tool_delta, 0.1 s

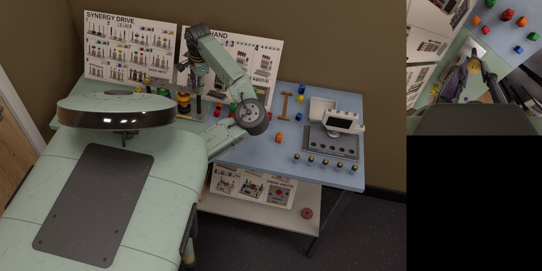R -20 1012 1031, 0 100 0, 41 0 -91, 27. Base. Camera 1175, 0 79 61, 100 0 0

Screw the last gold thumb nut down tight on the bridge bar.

R500500500500500554473 B500500500
